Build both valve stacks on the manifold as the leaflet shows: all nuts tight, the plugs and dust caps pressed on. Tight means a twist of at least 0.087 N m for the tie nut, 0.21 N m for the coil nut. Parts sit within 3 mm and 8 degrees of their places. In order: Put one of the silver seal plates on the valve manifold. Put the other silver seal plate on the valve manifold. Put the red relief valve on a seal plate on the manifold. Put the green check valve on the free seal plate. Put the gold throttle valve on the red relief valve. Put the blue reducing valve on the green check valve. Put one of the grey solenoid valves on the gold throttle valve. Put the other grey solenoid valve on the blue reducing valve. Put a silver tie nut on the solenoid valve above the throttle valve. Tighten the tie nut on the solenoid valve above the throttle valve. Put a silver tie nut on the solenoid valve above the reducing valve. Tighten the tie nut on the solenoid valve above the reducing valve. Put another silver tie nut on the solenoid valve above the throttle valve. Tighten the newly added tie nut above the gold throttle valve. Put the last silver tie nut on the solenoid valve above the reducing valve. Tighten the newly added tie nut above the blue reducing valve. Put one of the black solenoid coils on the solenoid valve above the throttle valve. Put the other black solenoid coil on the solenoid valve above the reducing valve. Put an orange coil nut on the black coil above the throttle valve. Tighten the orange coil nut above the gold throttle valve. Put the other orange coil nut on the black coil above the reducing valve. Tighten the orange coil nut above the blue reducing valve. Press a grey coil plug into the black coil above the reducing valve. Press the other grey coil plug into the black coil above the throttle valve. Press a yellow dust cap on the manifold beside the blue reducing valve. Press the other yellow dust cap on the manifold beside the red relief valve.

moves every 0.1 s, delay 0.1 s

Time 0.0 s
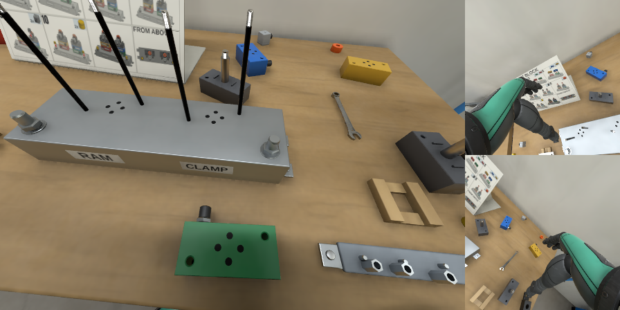C555 R569464296500600501489499599096t515488623i521606624m504606625r487607622l472604602e608474223 L460467313500600500511500401096t515512623i521394624m504394625r487393622l472396602e414476250

hold
R500497499 L500497499
R500493497e500493497 L500492498e502498504
R500487496501500500500e501486494 L501486496501500500500e503494505
R500481496e502479492 L501480496e502488503
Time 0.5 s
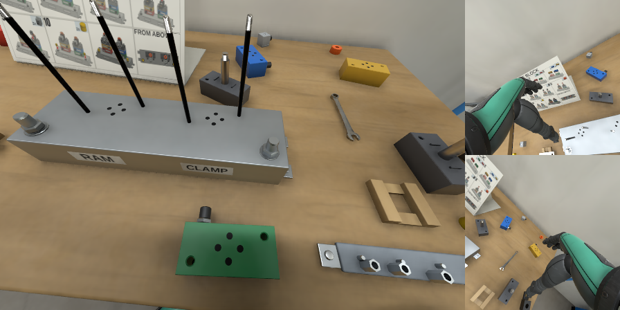C554 R568464296500600501489499599096t515488623i521606624m504606625r487607622l472604602e607475222 L460466314501600501511501401096t515512623i521394624m504394625r487393622l472396602e415478252

R501478497e502474492 L500477496e503483501
R501474498e500469491 L500474498e505479499
R500472499e498468491 L500471499e508477499
R500473499501500500500e498469492 L500473500501500500500e507477498
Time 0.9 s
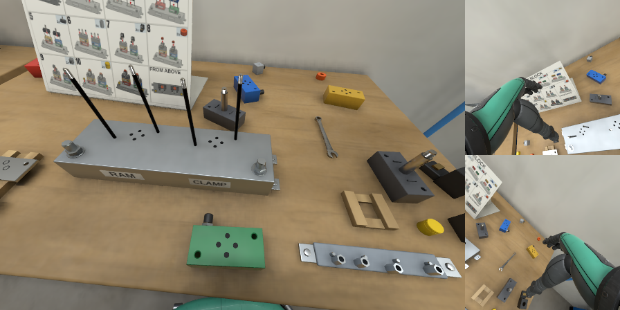C550 R568468302500600501489498599096t515488623i521606624m504606625r487607622l472604602e606477226 L459470319501600501511501401096t515512623i521394624m504394625r487393622l472396602e417484258

R500476500e500472493 L500476500e504479497
R500478500e501473493 L500479500e504480497
R500480500e501473493 L500480500e503479496
R500480500e500473493 L500480500e503479496
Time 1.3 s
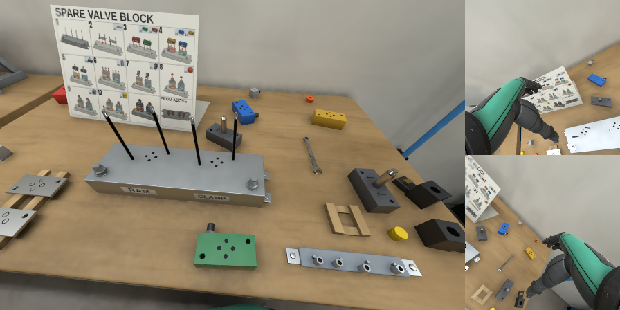C547 R567471308500600502489498599096t515488623i521606624m504606625r487607622l472604602e606480230 L458473325500600502512502401096t515512623i521394624m504394625r487393622l472396602e418489263

R500480500e500474494 L500480500e504480496
R500479500e500474495 L500478500e505479496
R500480500e500474495 L500480500e504480496
R500480500e500475495 L500481501e504480496
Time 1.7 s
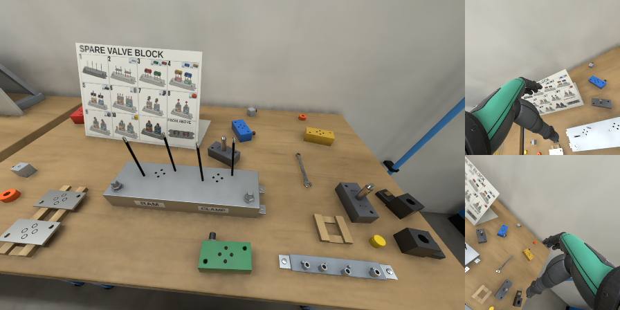C543 R566475315500600502489498599096t515488623i521606624m504606625r487607622l472604602e605480234 L457478331500600502512502401096t515512623i521394624m504394625r487393622l472396602e419493267

R500480500e499475496 L500480501e505480497
R500480501500500500500e499475496 L500480501500500500500e505480496
R500480501e499475496 L500480500e505480496
R500481500e500476496 L500482500e504481497
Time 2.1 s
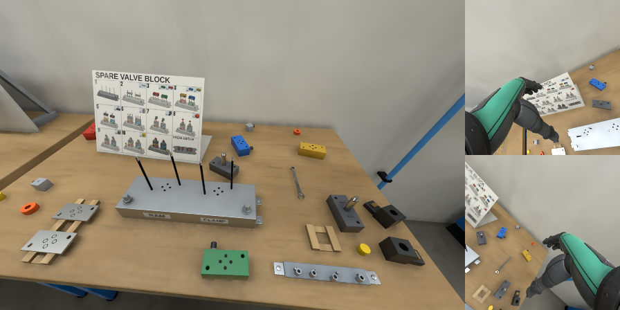C540 R565479320500600502488498599096t515488623i521606624m504606625r487607622l472604602e604481237 L456481337500600502512502401096t515512623i521394624m504394625r487393622l472396602e421496270

R500480500e499475496 L500480500e506481497
R500481501500500500500e499476497 L500480501500500500500e506481497
R500480501e499476498 L500481501e506481497
R500480501e499476498 L500481501e506481497
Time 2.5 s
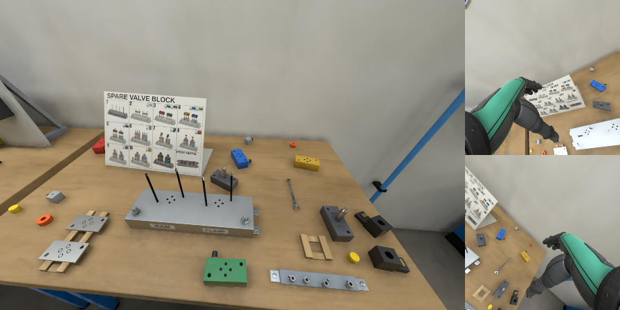C537 R565482326500600502488498599096t515488623i521606624m504606625r487607622l472604602e603482241 L456484342500600502512502401096t515512623i521394624m504394625r487393622l472396602e422499274

R499481501500500500500e499476498 L500481502e506481498
R500482501e499477498 L499482502499500500500e506482498
R500484502e500478498 L500484501e505484499
R500488502499500500500e501481499 L500489501e503489501
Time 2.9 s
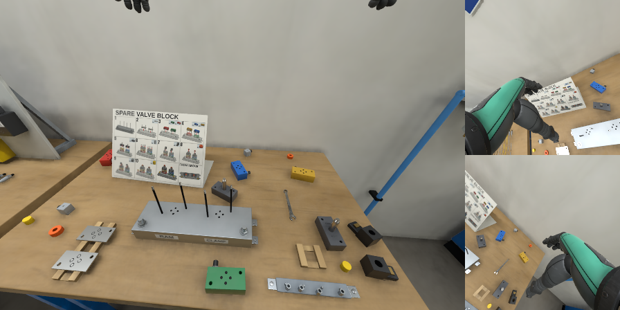C535 R564485331500600501488498599096t515488623i521606624m504606625r487607622l472604602e602483245 L455487347500600501512501401096t515512623i521394624m504394625r487393622l472396602e425502278

R500493501e501488500 L500493502e503496502
R500498501e501497501 L499498502e503501503
hold
R500499501
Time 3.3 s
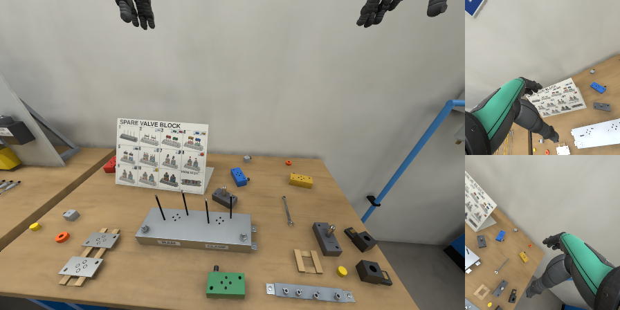C534 R564487333500600500488500599096t515488623i521606624m504606625r487607622l472604602e602484246 L455490349500600501512500401096t515512623i521394624m504394625r487393622l472396602e425505280

hold
hold
R502506491500498500500 L495510496e485507498
R504516484500495500500 L489523494500501499500t500498501i500502501m500503500r500503500l500502501e468515495
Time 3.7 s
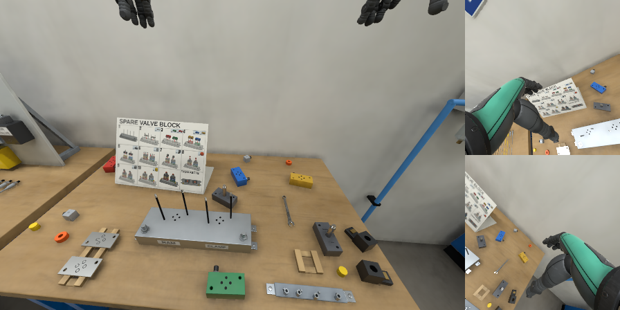C534 R564487333500600501488499599096t515488623i521606624m504606625r487607622l472604602e602484246 L455490349500600501512501401096t515512623i521394624m504394625r487393622l472396602e425505280

R505528475500491500500 L481537492t500492501i500508501m500508500r500508500l500506503e453520488
R507534469500489500500 L476546489500502499500t500489501i500511501m500512500r500512500l500508504e445520479
R509540464500487500500 L473555487499502498500t500488500i500512500m500512500r500512500e444528474
R509542461499486500500 L472557486499503498500t500494501i500502500m500501500r500506500l500504502e451535475
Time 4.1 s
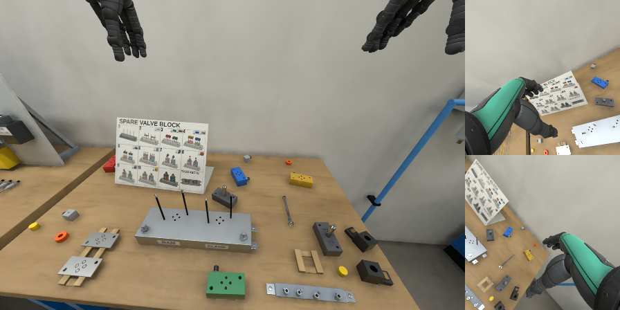C534 R567502320500600501473499596096t515488623i521606624m504606625r487607622l472604602e617500240 L445510345501600501509501400080t515501624i521406625m504405625r488405622l472403606e402516272

R509545461499486500500 L472558486499503498500t500481501i500509501m500504500r500504500l501504502
R510545462499486500500 L472558487500503498500t500496500i500502500m500501500
R510545462499486500500 L472558487499502498500t500485499i500509500m500506500
R509542462499486499500 L472557487499502498500t500507499i500498499m500502500l500501500
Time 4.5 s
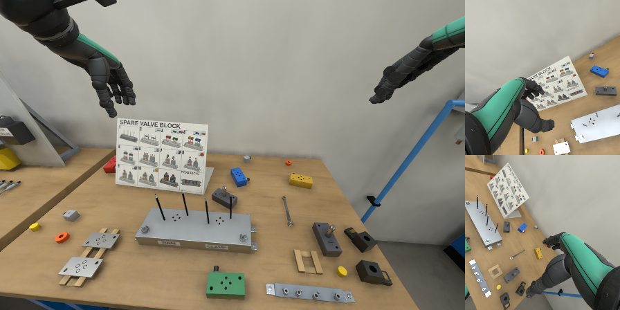C534 R571519306499600502457498590096t515488623i521606624m504606625r487607622l472604602e626524241 L435532340503600501506501400065t515490625i521411626m504408625r488409622l473407608e389529264

R508537466498488499500e490572521 L473557487499503498500
R507531472498490499500e490551505 L472558487500503498500
R506522480498493499500e494531496 L472557487500502498500
R505513487499495499500e497517493 L472557486500502499500t500502500l499497499
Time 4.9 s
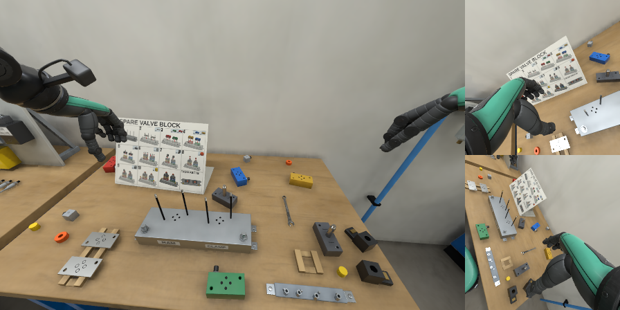C534 R574535292499600501442498582096t515488623i521606624m504606625r487607622l472604602e623559249 L423559334506600500502500400071t515496624i521410625m504410625r488409622l473411609e376541242

R503506493e499506496 L472557487500502499500
L472558487500502498500
L473558487500502498500
L472558487500503498500
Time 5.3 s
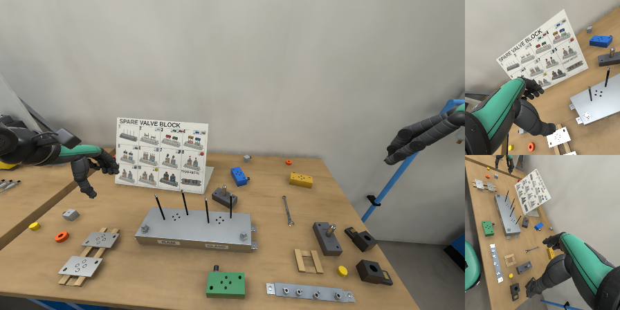C534 R575536291500600501441499580096t515488623i521606624m504606625r487607622l472604602e623561248 L411583328508600500498500400072t515497624i521410625m504410625r488409622l473409609e373542226

L472557488
L473556488500502499500
L476551488500502499500
L479544490500502499500
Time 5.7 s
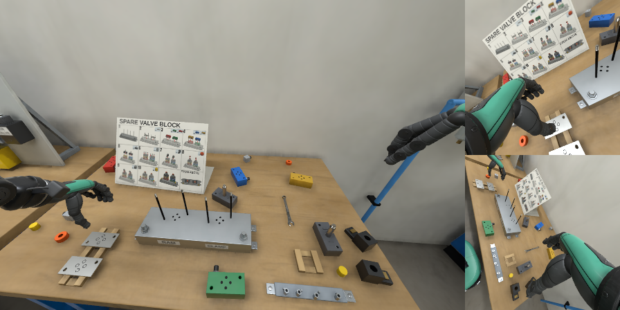C534 R575536291500600501441499580096t515488623i521606624m504606625r487607622l472604602e623561248 L400606323510600499494500400072t515497624i521410625m504410625r488409622l473409609e372541219

L485531493
L491519496
L496508498500500500500
hold
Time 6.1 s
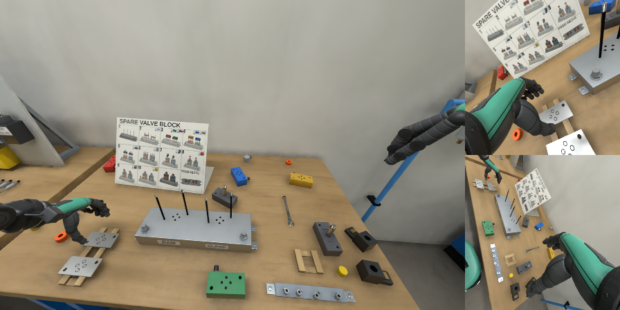C534 R575536291500600501441499580096t515488623i521606624m504606625r487607622l472604602e623561248 L396616320510599499494500400072t515497624i521410625m504410625r488409622l473409609e372542218

L500500500
R500500500
L500501500
L501510500
L501520501500501500500
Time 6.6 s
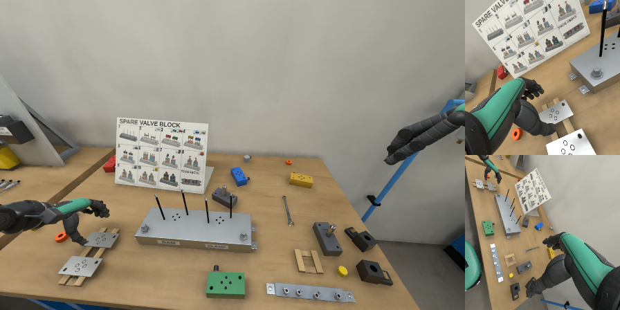C534 R575536291500600501441499580096t515488623i521606624m504606625r487607622l472604602e623561248 L396616321510599499494500400072t515497624i521410625m504410625r488409622l473409609e372543218

L501526501
L500526501
L500522500
L500515500t500497500i500503500m500503500r500503500l500501500
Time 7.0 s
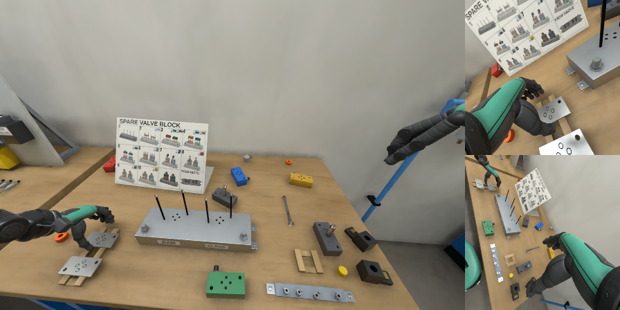C534 R575536291500600501441499580096t515488623i521606624m504606625r487607622l472604602e623561248 L396627321510599499493500400072t515497624i521410625m504410625r488409622l473409609e373546221

L500508501t500495500m500501500
L500503502t501486500i500508501m500504500r500505500l500503500
L500500504t500497500i500504500m500504500r500504500
L501499505t500494500i500504500m500502500r500506500l499502499
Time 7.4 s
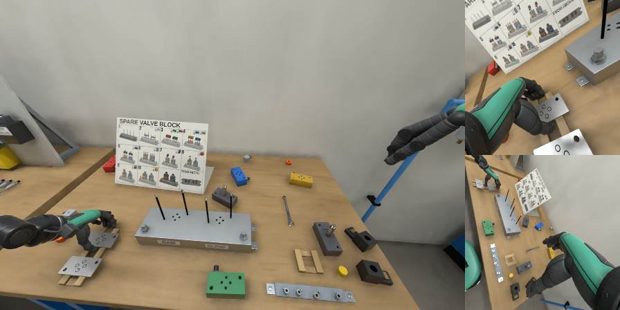C534 R575536291500600501441499580096t515488623i521606624m504606625r487607622l472604602e623561248 L396630321510599499493500400061t515490625i521415626m504412625r488413622l474415610e373548223

L501499504t500485498i500508499m500504499r500504500
L500499504t501480498i500509500m500504500
L500499504t502474495i500513499m500506499
L500500504t500506500i500500501m500505500r500503500l500502500
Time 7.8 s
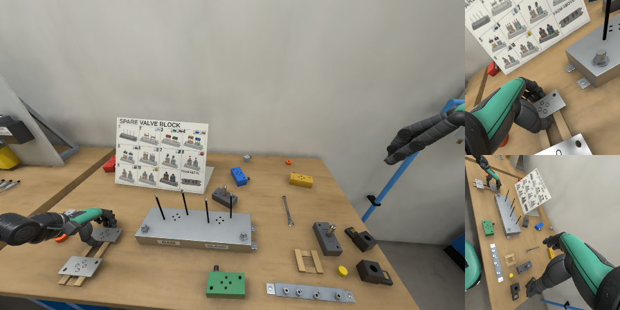C534 R575536291500600501441499580096t515488623i521606624m504606625r487607622l472604602e623561248 L396630323510599499493500400045t515479624i521421625m504417625r488418622l473417609e373548224

Lt499510501i500501500
Lt499512501
Lt500506501
Lt500496500i500505500m500504501r500505500l500505500
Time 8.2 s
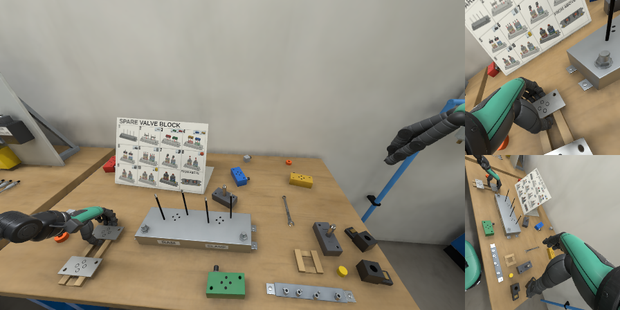C534 R575536291500600501441499580096t515488623i521606624m504606625r487607622l472604602e623561248 L396630324510599499493500400051t514487624i521421626m504421625r488420622l473418609e373549224

Lt500495500
Lt500494500i500502500m500505500r500505500l500504500
Lt500495500i500498500m500504500r500503500l500503500
Lt501492499i500505499m500502499r500506500l500505500
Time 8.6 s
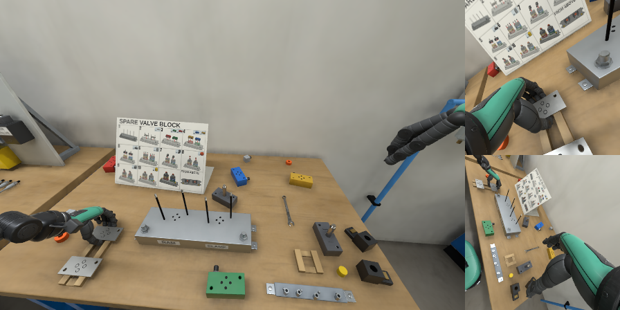C534 R575536291500600501441499580096t515488623i521606624m504606625r487607622l472604602e623561248 L396630324510599499493500400044t515483625i521424626m504425626r488425622l473423609e373549224

L500499500t502478495i499513497m500506498r500503499
Lt503465489i499520495m500509497r500505499
Lt502465489m500509497r500505499
Lt501467490i500519496m500510498l500502500
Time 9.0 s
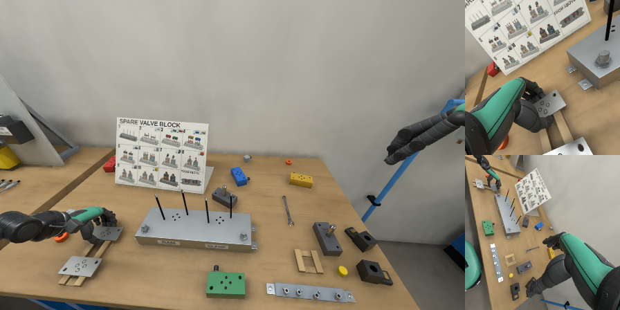C534 R575536291500600501441499580096t515488623i521606624m504606625r487607622l472604602e623561248 L396630324510599499493500400040t516480624i521425625m504426625r487426622l473428609e373549224

Lt501470491i500518496
Lt500474493i500516497m501509498r501504499
Lt499479495i500513498m501506498
Lt499484496i500511498m500505498r501503499
Lt498487497i500509499m500504499r500502500
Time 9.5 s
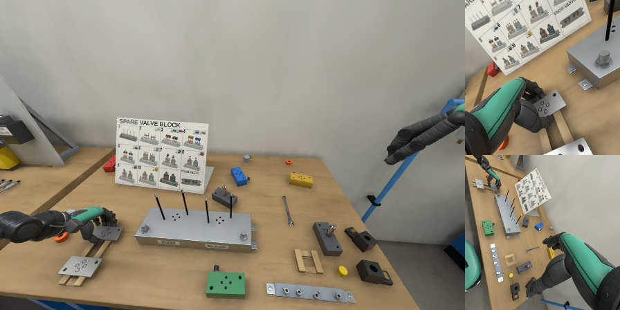C534 R575536291500600501441499580096t515488623i521606624m504606625r487607622l472604602e623561248 L396630324510599499493500400040t516481625i521425625m504426625r488426622l472430609e373549224

Lt498489498i500507499
Lt499486498i500508499
Lt500482497i499509499m500505499r500503499
L500498499t501480496i499510498
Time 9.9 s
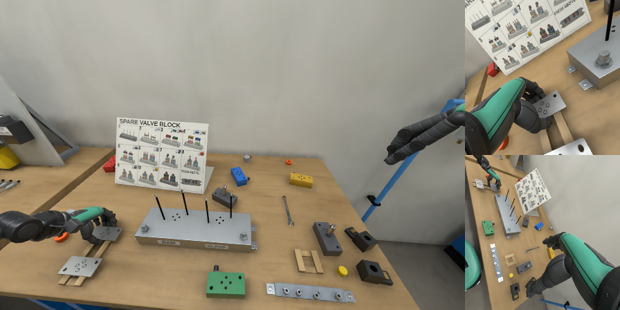C534 R575536291500600501441499580096t515488623i521606624m504606625r487607622l472604602e623561248 L396630324510599499493500400041t514482624i522426625m504426625r488426622l472430609e373549224

hold
L500499500t501482496i500509498
L500498500t501484497r500502500
L500488500
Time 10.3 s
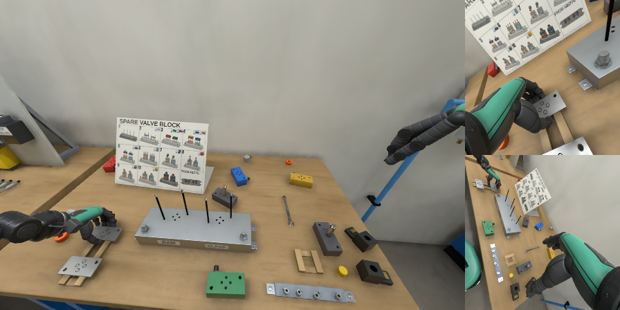C534 R575536291500600501441499580096t515488623i521606624m504606625r487607622l472604602e623561248 L396630324510599499493500400041t514482624i521426625m504426626r487426621l472430609e373549224

L500475500
L500461500t500482497
L500450500
L500442500
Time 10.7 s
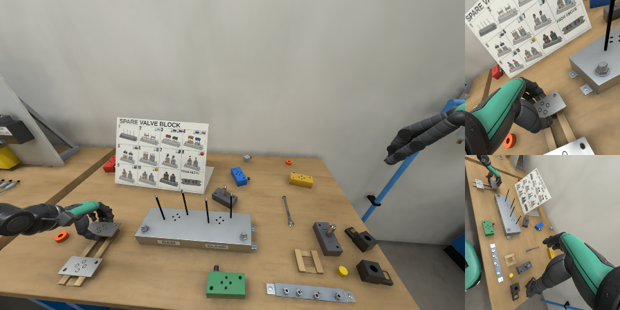C534 R575536291500600501441499580096t515488623i521606624m504606625r487607622l472604602e623561248 L396618324510599499493500400041t514482624i521426625m504426626r487426622l472430609e372544221

L502439500
L507439500t501483497
L515443502t501484497
L531455505i500508499
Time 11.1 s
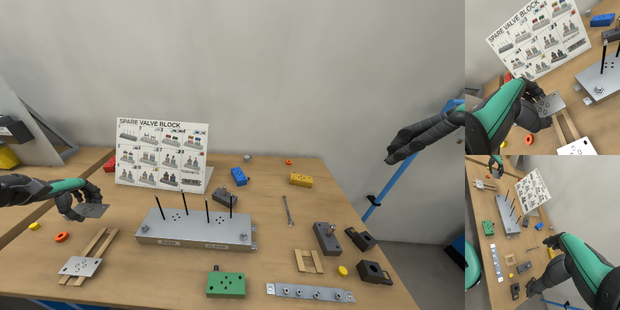C534 R575536291500600501441499580096t515488623i521606624m504606625r487607622l472604602e623561248 L398594324510599500493500400041t514482625i521426625m504426626r487426622l472430609e372540218

L546469508t500485497e500503521
L555482510e503508530
L559488511e505512535
L560494509e508514539
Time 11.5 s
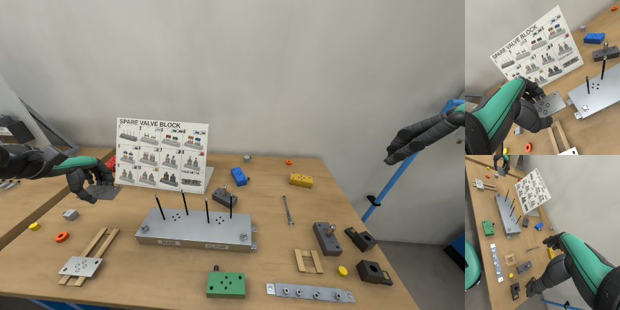C534 R575536291500600501441499580096t515488623i521606624m504606625r487607622l472604602e623561248 L417582328510599499493500400041t514482624i521426626m504426626r487426622l472430609e373543230

L560493510e511510542
L560494510e516511546
L557495510e519511545
L546503507e518510535
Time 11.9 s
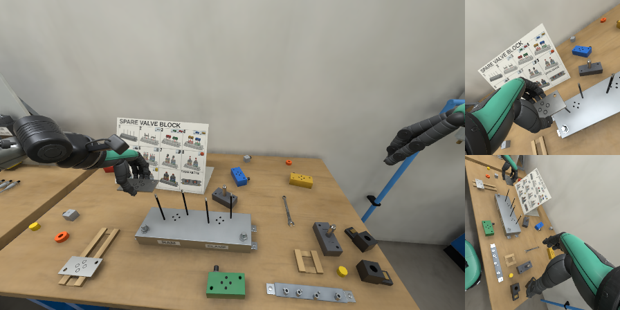C534 R575536291500600501441499580096t515488623i521606624m504606625r487607622l472604602e623561248 L442580332511599499493500400041t514482624i521426626m504426626r487426622l472430609e379548248

L532511505
L516515502501499500500
L505515500
L500509499
